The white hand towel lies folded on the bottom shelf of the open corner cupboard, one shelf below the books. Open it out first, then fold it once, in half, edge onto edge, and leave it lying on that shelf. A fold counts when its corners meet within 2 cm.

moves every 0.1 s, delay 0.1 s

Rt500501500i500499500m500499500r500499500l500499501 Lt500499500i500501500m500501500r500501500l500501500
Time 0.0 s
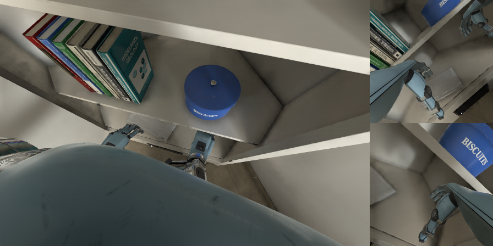C569 R514646283500600500538500593108t516523626i525655627m507655627r489656622l472656603e540605183 L438638278500600500462500407108t516477626i525345627m506345627r489344622l472344603e405553183

R502506502500499500500t500508502i500488500m500488500r500488500l501493503 L500512506502498499500t500492502i500512500m500512500r500512500l500507503
R506516504501497500500t500510502i500488500l500491503 L499531516504496499500t500490502i500512500l500511503
R508522506502496499500t500510500i500488500m500488500r500488500l500489501 L499543522505494498500t500490500i500512500m500512500r500512500l500507501
R508523506502495499500t500512500i500488500m500488500r500488500l500489499 L499544524506494498500t500493499i500505500m500505500r500505500l500505500
R508522506502495500500t500511499i500488500m500488500r500488500l500489499 L498544525506494499500i500505500m500505500r500505500l500504500
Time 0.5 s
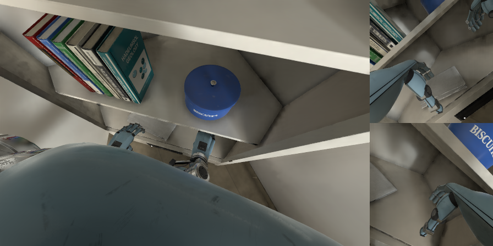C569 R517655285501600502532498595087t516535629i525639627m506639627r489639622l473641607e545605184 L438655287503600507470508405090t516466629i525360627m506359627r489359622l472355606e408568190

R508523506503495500500i500488500m500488500r500488500l500489500 L498543527506494499500l500503500
R508524507503495500500t500506499i500488500m500488500r500488500l500488500e515501508 L499539530504494499500t500497499
R509525507502495499500t500509500i500488500m500488500r500488500l500488500e515501509 L498535534502495500500t500498500
R509524506502495500500t500512500i500488500m500488500r500488500l500488500e512501509 L498530539499496501500t500499500
R509523506502495500500t500512500i500495500m500495500r500495500l500495500e510500508 L498524543497497501500t500496500i500503500m500502500
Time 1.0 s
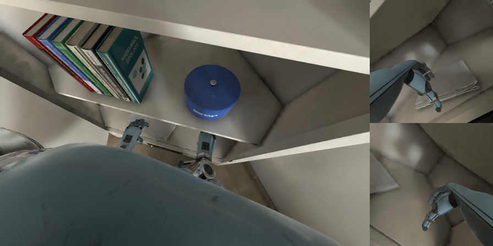C569 R521668289501600506523494597052t516550628i525619627m506619627r489620622l473622606e553605188 L437676305503599513479514403085t516463627i525362627m506362627r489361622l472358606e413588207

R510521505502495500500t500512499i500496500m500496500r500496500l500497500e510500507 L498520546496498501500i500500501m501500500
R511518503502496499500t500502500i500498500l500499500e510499505 L498517547496499502500t500496501i500503501m500501500
R512515501502496499500t500508500i499492499m500494499 L498516547495499502500t500499500i500499500m500499500
R513511500502495500500t500503500i500498500m500499500 L497515546495499502500t500501500i500499499
R515508498502496500500t500511499i500495500m500498500 L498515542496499501500
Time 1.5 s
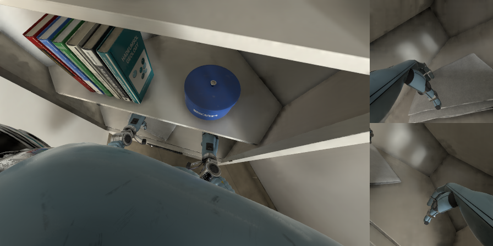C569 R527677291502600509515490598034t516561628i524612627m506613627r489616622l473619606e557605190 L436685328502600505481506402079t516459628i525364628m507363627r489361622l472358606e418600225

R516506496502496500500t500501499i501503500m500502500 L498514536497499501500
R516505496502496500500i500503500m500501500 L498514526497499501500
R516505496501496500500 L499513517
R515505496501496500500 L500512508
R515504497502496500500 L500511503
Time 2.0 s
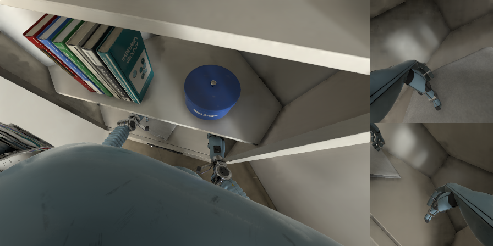C569 R536681289501599513506487599033t516564627i525614627m506614627r489616622l473619606e565602188 L436694343501600500482500402081t516460627i525362627m507362627r489361622l472358606e420604247

R511504497501497500500 L500512500
L499512500
L500508500
L499504499499500501500t500499500
hold
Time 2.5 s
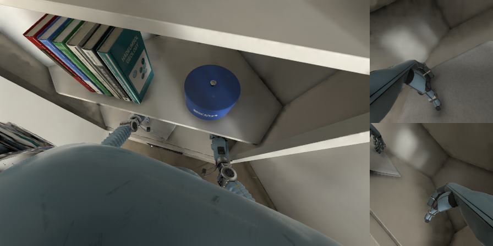C569 R539682289500599514504486599033t516564627i525614627m506614627r489616622l473619606e566601188 L436698343500600501482501402082t516461627i525363627m507363627r489362622l472358606e420604251

hold
R500499501 Li500499501
Re504501501 L500502499e502504497
Re507504500 Le503508493
R501499500e509506499 Lt499499500i500499500e504512490
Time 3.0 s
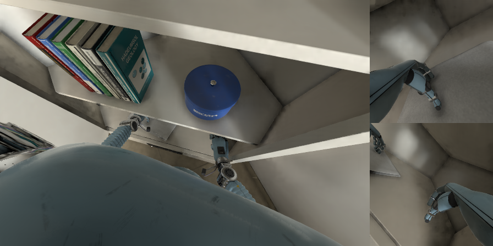C568 R541683293500599514502486599033t516564627i525614627m506614627r489616622l473619606e571603192 L437699345500600500484500401081t516460627i525363628m507362627r489362622l472358606e423606251

R500498500501500500500e510508498 L499501499e504514488
Re511510499 Le504516487
R500499501e512512499 Li500499500m499499501e504518487
Re512513499 Le504519488
Re511513499 Le503518489
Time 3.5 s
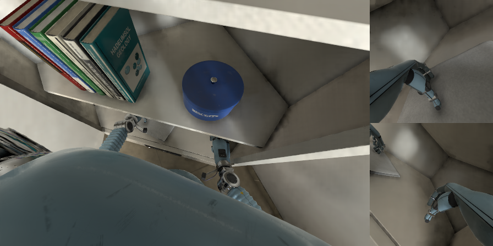C569 R539671282500599514503486599033t516564627i525614627m506614627r489616622l473619606e574597180 L436687336500600500482500402081t516460627i525362628m506362627r489362622l472358606e423604235

R500500500e510512499 L499502500e502517491
Re509512500 Le501515492
R500501500e508511500 L499502499e501513493
Re506509500 L499503499e501511495
R500501500e504507500 Le500508497
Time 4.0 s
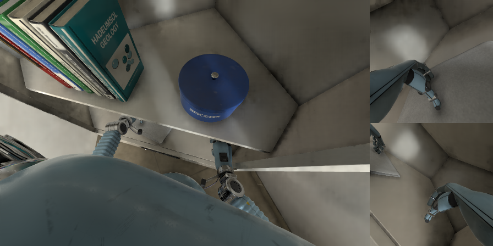C568 R541662279500599514502486599033t516564627i525614627m506614627r489616622l473619606e582594178 L437679332500600500484500401081t516460627i525362628m506362628r489362622l472358606e427603227

Re502504500 L499503499
Li501499499
Lm501500500
Lt501500500
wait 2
Li500499501
Lm499499500e486495503
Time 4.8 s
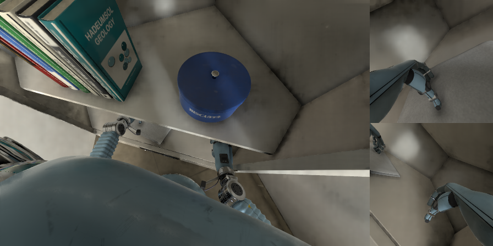C569 R536659279501599515504485599033t516564627i525614627m506614627r489616622l473619606e575592177 L433675335500600500481500402081t516460627i525362627m507362627r489362622l472358606e420601229

Le475490506
Le473488508
Le476488510
Lt499500500i500499500e479489510
Le481490511
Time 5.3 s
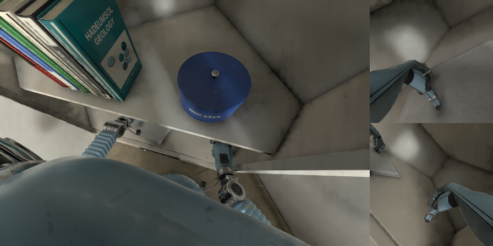C569 R536659279501599515504485599033t516564627i525614627m506614627r489616622l473619606e575592177 L433675334500600500481500402081t516460627i525362628m506362627r489362622l472358606e408595234

Le482490511
Li500499500e483490512
Le484489513
Le485489514
Rt500502500i500499500r500497500l500497500 L503503498e491493510
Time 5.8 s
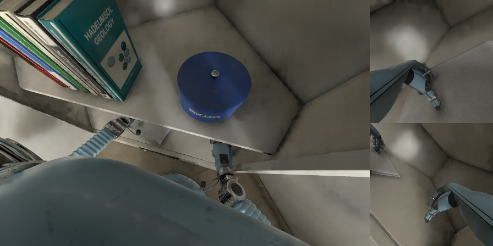C569 R536658279501599515504485599033t516564627i525614627m506614627r489616622l473619606e575592177 L433675334500600500481500402081t516460627i525362628m506362627r489362622l472358606e399589240

Rt500505500i500497500m500498500 L511502496e500501502
Rt500503500i500499500m500499500r500498500 L521502493499499499500t501500500m500500501e509507495
Rt500506499i500496500m500497500 L529503490499498499500e516512490
Rt500498500i501500500m500499500 L535502489500498500500e521515487
L539502488500498500500m501501500e526517486
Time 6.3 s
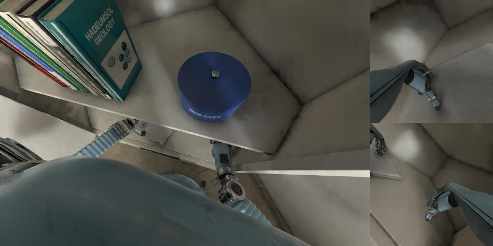C569 R536659279501599515504485599026t516569626i525611627m506612627r489613622l473616606e575592177 L443675332500600500483500401082t515460627i524361627m506361627r489362622l472358606e404593237

Ri500501500 L541502487499497500500t502500500
L541502486499497500500i501500500
L541502486500498499500
L542502487500498499500i500501500
L542502487499497500500i500501500m500501500e531510492
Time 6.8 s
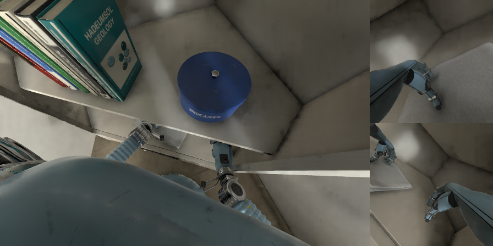C569 R536659279501599515505485599030t516566627i525612627m506612627r489613622l473616606e575592177 L464675325500600501488501401081t516459627i525362627m507362627r489362622l472358606e421601229

L542502487499497500500t501501500e524508499
L541502487499498500500e519507503
L541502487499498500500e517507507
L541502487500497500500e516506510
L541502487500497499500m500501501e517507513
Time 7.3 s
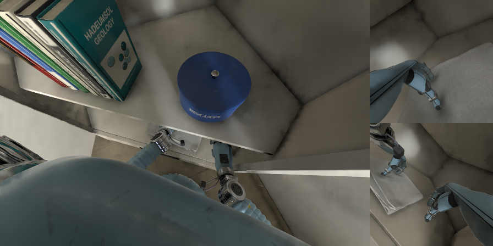C569 R536659279501599515504485599030t516566627i525612627m506612627r489613622l473616606e575592177 L484675319500600500492500400081t516460627i525362627m507362627r489362622l472358606e430604229

L541502487499498499500e517507515
L541502487499498500500e519507518
L541502487499497500500e521506520
L541502487499497499500e523505521
L532501489e519503517
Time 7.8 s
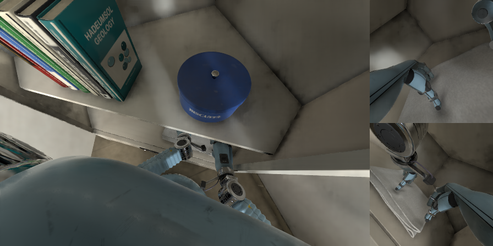C569 R536659279501599515504485599030t516566627i525612627m506612627r489613622l473616606e575592177 L508675311500600501498501400081t516460627i525362627m506362627r489362622l472358606e443608240

L516501494e509502508
L506496497499497499500e504501503
L502486498499493499500m501500500e503501504
L499479499500491498500m500500499e500500506
L496475500500490497500t499500500m499500500e497500507
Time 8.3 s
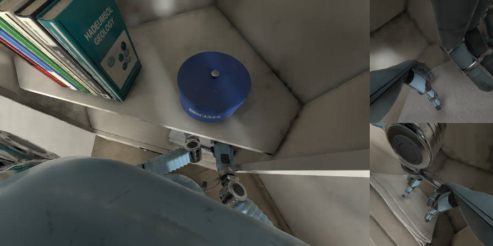C569 R537658279499599515504485599030t516565627i525612627m506612627r489613622l473616606e577591177 L513672309503600500501500400081t517460627i525362627m507362628r489362622l472358606e442608244

R489504500499498498500t500498500i500503500m500503500r500502500l500502500 L487477502499490498500t499488500i500512500m499511500r500512500l500512500e493499504
R477503505498494497500 L474486504501491500500m500512500e487498498
R469504507497491498500m500502500l500502500 L464493505504494501500t500488500i500512500m500512500r500512500l500511499e476495494
R467505507496490499500 L458496505506497501500t500488499i500512500m500512500r500512500l500511499e469492493
R467504507497490499500 L454497505507498501500t500499500i500501500m500501500r500506500l500506500e465490492
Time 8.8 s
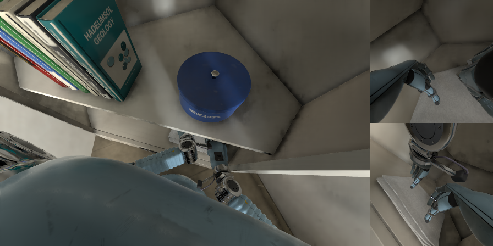C569 R526660281499599511494489599034t516564627i525615627m506615627r489615622l473618606e576595185 L500664311507600506513505401054t516446628i525376627m506376627r489375622l472372606e430606243

R468503508497490500500 L453499505507498501500t500491500i499506500m500503500r500506500l500506500e465488493
R471503507497490500500 L453499506507498501500t500495500i500505500m500505500r500504500l500504500e467486494
R473503507498490500500 L454498506507498501500t500496499i500505500m500505500e469485494
R474504507498491500500 L454498505508498501500t500498499i500503500m500505500e470484494
R476504507498492500500 L454499505508499502500t500493499i500506499m500502499e472483495
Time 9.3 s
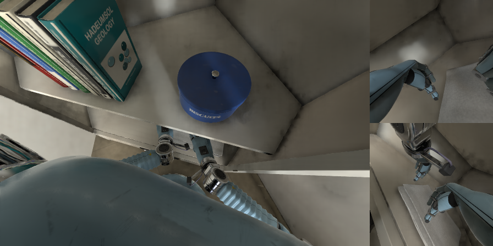C569 R510662285499600506476494597034t516564627i525615627m506615627r489615622l473618606e575600199 L475663315505598519516518403038t516438627i525384627m506383627r489384622l472381606e412598240

R477503506499492500500 L454499505507499502500t500499500i500501500m501500500e474483496
R477504506499492500500 L454499505507498501500m500501500e476483497
R476504506499492501500 L465499504506499501500
R477504507499492500500 L483499502m500501500
R482502505499494500500
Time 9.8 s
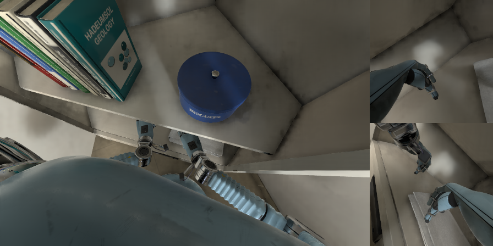C569 R497665289499600503461496592034t516564627i525615627m506615627r489615622l473618606e572602210 L453662319503595531517530406034t516436627i525386627m506385627r489384622l472381606e401591238

R492500502 L500500500
hold
hold
R489505510500501500500t500494500i500506500m500506500r500506500l500506500
R478510520499502499500
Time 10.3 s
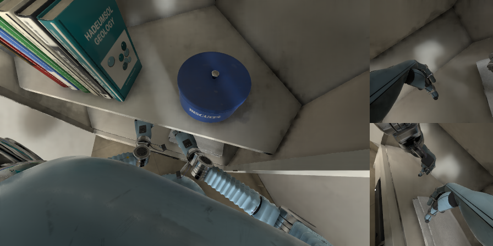C569 R493666290499600502458497591035t516563627i525615627m506615627r489615622l473618606e569603213 L453662319502595531517530406034t516436627i525386627m507385627r489384622l472381606e401591238

R475511522498503499500
R479510518t500497500i500501500
R486510512500501500500t500497500e482503513
R492510507500501500500
R496510503
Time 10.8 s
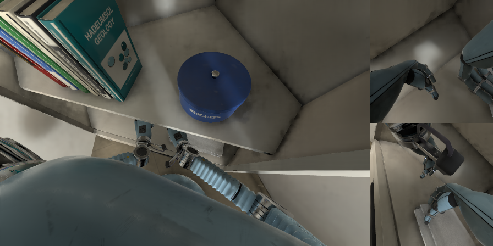C569 R483672300500600500461500592045t516559627i525620627m506621627r489621622l472624606e557606222 L453662319502595531517530406034t516436627i525386627m507385627r489384622l472381606e401591238

R499509501
hold
R500501499
R500501499
Rt500504499i500495500m500495500r500496500l500496500
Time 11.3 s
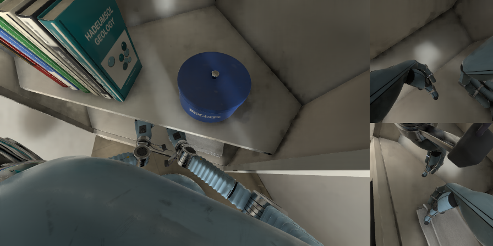C569 R482675300500600500461499592045t516559627i525620627m506621627r489621622l472624606e555607222 L453662319502595531517530406034t516436627i525386627m507385627r489384622l472381606e401591238

Rt500508500m500497500r500494500l500494500
Rt501517498i499489499m500494499r500494500l500494500
Rt501521496i499486498m500492499r500494500l500495500
Ri499487498m500490499r500492500l500492500
Rt500507498i500493500m500492500r500492500l500492500
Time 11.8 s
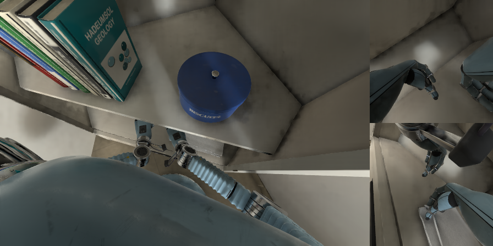C569 R482675300500600500461499592020t517574626i524609626m506614626r489614622l472617606e555607222 L453662319502595531517530406034t516436627i525386627m507385627r489384622l472381606e401591238

Rt500503500i500497500m500494500r500493500l500493500
Rt500505499i500496500m500495500r500495500l500495500
Rt501507496i499494499m500495500
Rt501510492i499491498m500495499r500497500l500498500
Rt501514493i499487497m500491499r500493500l500494500
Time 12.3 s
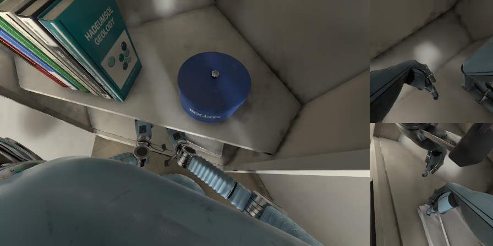C569 R482675300500600500461499592004t517583625i524603626m506605626r489605623l472607606e555607222 L453662319502595531517530406034t516436627i525386627m507385627r489384622l472381606e401591238

Ri499487497r500494500
hold
Rt501514494
Ri498487497m499492498
hold
hold
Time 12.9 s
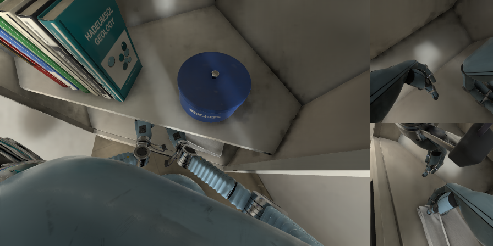C569 R482675300500600500461499592001t516584624i524601627m506603627r489598622l472601606e555607222 L453662319502595531517530406034t516436627i525386627m507385627r489384622l472381606e401591238

Rt502514493
R502495500500501500500
R506486500501501500500
R510481500502502501500
R513480501502503501500
R516482503502505502500
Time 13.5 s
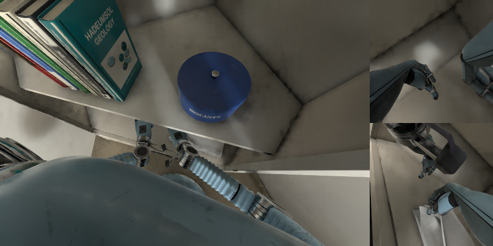C569 R485669300499600502464498593001t516584624i524600627m506603627r489598622l472601606e559606219 L453662319502595531517530406034t516436627i525386627m507385627r489384622l472381606e401591238

R521485506503507503500e513498491
R526487508503508503500e513497489 L505501495498501500500t500504500i500496500m500496500r500497500l500497500
R529489509503509504500e511497486 L514502488494505501500
R530490509504510504500 L520503482491508502500m500497500
R531491509504510504500 L522504480490508502500
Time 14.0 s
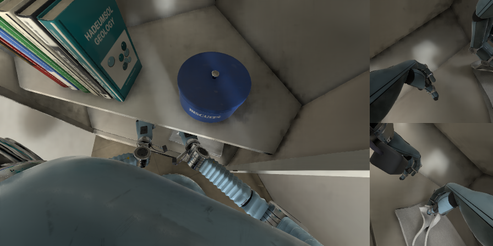C569 R498661304493599508478491597001t516584624i524600627m506603627r489598622l472601606e565605212 L457663315503597525512525404040t516439627i525382627m507382627r489382622l472379606e401590238

R531490509504510504500 L522504480490508502500
R531491510504510504500 L522504481490508502500
R524493508503508503500 L522504481490508501500e500501507
R511496503 L523505481489508501500e501502509
L517504485492506502500e502502507
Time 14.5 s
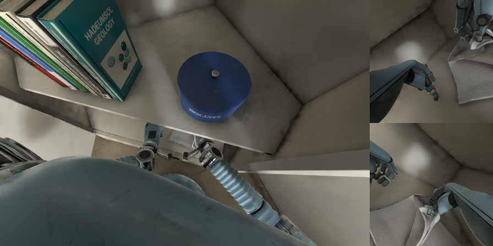C569 R513657309488598516494484599001t516584624i524600627m506603627r489598623l472601606e567604206 L469666303501600506496506400041t516439627i525382627m507382627r489381622l472379606e401591240

R500500500 L508501493496503501500e501501503
hold
hold
hold
hold
hold
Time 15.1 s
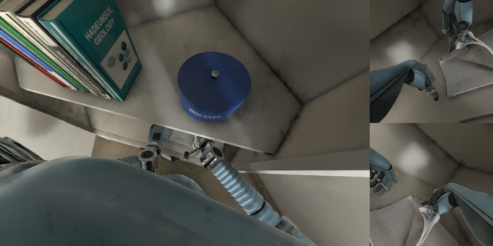C569 R513657309489598516495484598001t516584624i524600627m506603627r489598623l472601606e567604206 L472667300500600500492500400041t516439627i525382627m507382627r489381622l472379606e402591241

R488504497499496499500 L491498507505498500500
R476508493497492497500 L481496514509496500500
R471509492497490495500e498501516 L478496517511495500500
R471509492497490495500e498501518 L479496517511495501500
R472509492496490496500 L479496516511495501500
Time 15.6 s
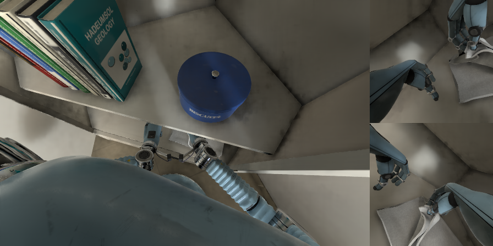C569 R502661306493599510480488597001t516584624i524600627m506603627r489598622l472601606e566605212 L463665308499599515499515401041t516439627i525382627m507382627r489381622l472379606e400590238

R472509492496490496500 L478495517511495501500e499500500
R473509492497491497500 L479496517511495501500e500500502
R476510493497492497500 L481497516511495500500e502501502
R480511494497494498500 L488497510507497500500
R484512496497496498500
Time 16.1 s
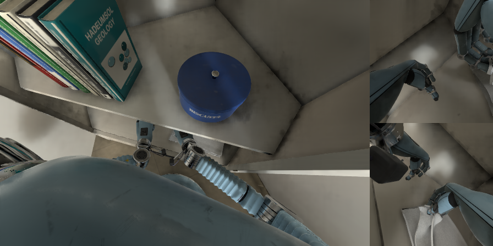C569 R488667302498600503465496594001t516584624i524600627m506603627r489598622l472601606e561606220 L453663317497594533507533406041t516439627i525382627m507382627r489381622l472379606e400590239

R486512497
R488512498499499500500
R489513497499499500500
R490512497499499500500i499488496 L500500500
R494507498499499500500t501505498i500495498m500498499r500505500l500505501
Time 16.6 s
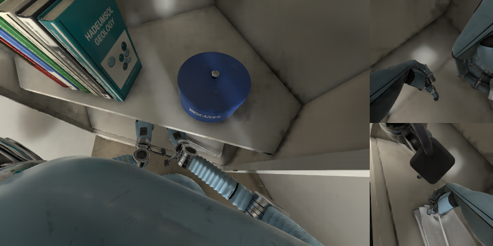C569 R482674300499600501462499593000t516584624i524600627m506603627r489598622l472601606e555607221 L453663317497594533507533406041t516439627i525382627m507382627r489381622l472379606e400590239

R498502499t500488503i500509500m501509500r500513501l500515501
Rt500478504i500519500m501517500r500520500l500519500
Rt500478503i500520500m500517500r500519500l500517499
Ri500512500m500513500r500515499
Rt499490500m500508499r500510499
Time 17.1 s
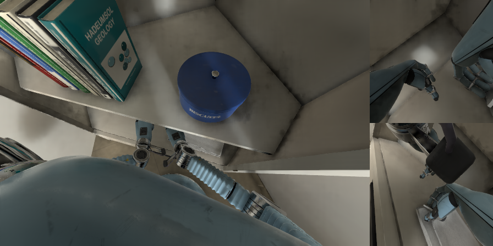C569 R481674300500600500462499592042t516561629i525620627m506621627r489621623l472623607e554607221 L453663317497594533507533406041t516439627i525382627m507382627r489381622l472379606e400590239

Rt500497499m500505500r500506499
Rt500499498m500499500
Rt500499499i500498500m500499500r500497500l500497500
Rt500507500i500491500m500495500r500490501l500495500
Rt501516499i499486499m500492500r500489501l500494500
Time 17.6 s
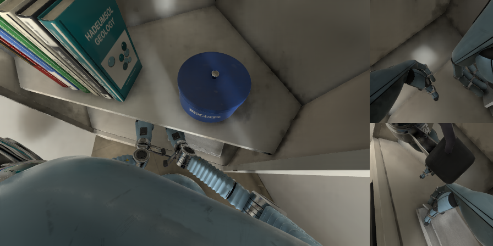C569 R481674300500600500462499592047t516557627i525620627m507624627r489624622l472622606e554607221 L453663317497594533507533406041t516439627i525382627m507382627r489381622l472379606e400590239

Rt501513499i499490499r500491500
Rt501511498i500490499m500489500r500490500l501492500
Rt500504499i500495500r500489500l501490500
Rt500501500r500491500l500491500
Rt499499500i500499501m500497500r500493500l500493500
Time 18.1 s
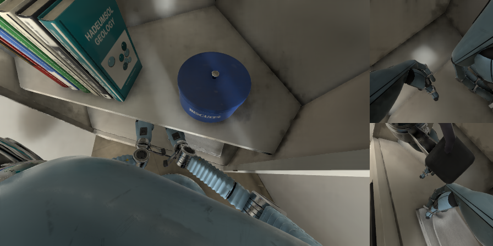C569 R481674300500600500462499592016t517573626i524604626m507610627r489606622l473609606e554607222 L453663317497594533507533406041t516439627i525382627m507382627r489381622l472379606e400590239

Rt499498500
hold
R500500500m500499500r500498500l500499500
Rt500500501i501496500m500495500r500495500l500495500
Rt500502500r500495500
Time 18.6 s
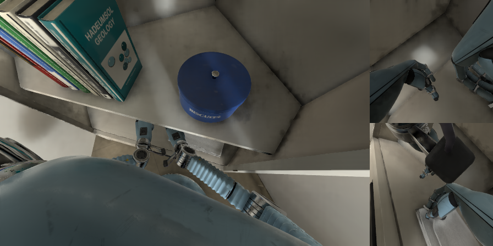C569 R481674300500600500462499592016t516572627i524602627m507607627r489600622l472603606e554607222 L453663317497594533507533406041t516439627i525382627m507382627r489381622l472379606e400590239

R501499500
R503493498
R505487495
R506485494m500499500r500499500l500499500
R506486495
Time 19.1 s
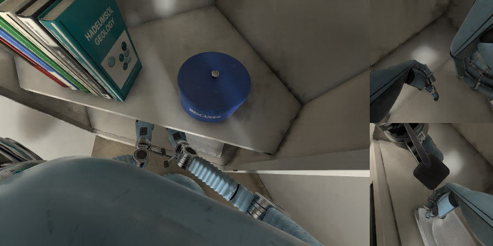C569 R483670299499600501462499592010t516574626i525599627m507604627r489597622l472600606e558607220 L453663317497594533507533406041t516439627i525382627m507382627r489381622l472379606e400590239

R504492497l500499500
Ri500499500m500499500r500499500l500499500
hold
hold
R498504502t500501500
R496509503t500496502i500505501m500505501r500506501l500506501e494502506
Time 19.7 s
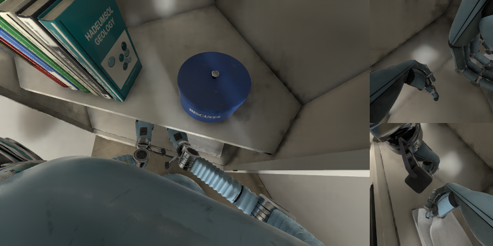C569 R484668298500600500462500592009t516575626i525598627m507602627r489595622l472599607e559606220 L453663317497594533507533406041t516439627i525382627m507382627r489381622l472379606e400590239

R495511504500500499500t500488503i500515501m500513501r500514502l499517501
R495510504t500484501i500521500m500517500r500520501l501518500
R497505503i500517499m500514499l501514499
R499502501t500493498r500512499l501512498
Rm500503500r500508499
